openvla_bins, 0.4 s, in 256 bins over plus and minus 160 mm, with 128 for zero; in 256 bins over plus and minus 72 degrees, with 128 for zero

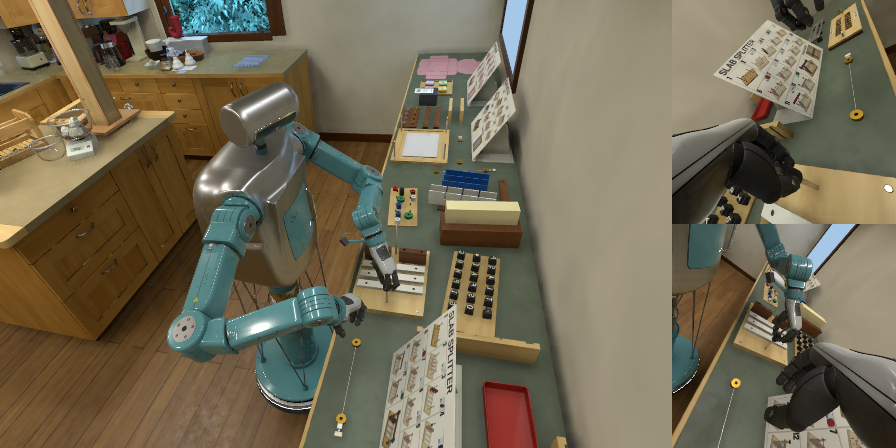R 31 259 979, 9 77 63, 63 -53 56, 32, tips 15 23 125, 21 71 126, 4 70 125. L 154 188 1204, 12 77 63, -51 -50 70, 13, tips 14 -32 124, 21 -58 125, 4 -61 125. Base. Camera 1893, -9 -77 -63

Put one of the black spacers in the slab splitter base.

128 128 128 128 128 128 87 128 128 128 128 128 128 128 128 128 129 131 131 128 128 128 37 126 142 132 129 121 130 127 121 130 128 128 128
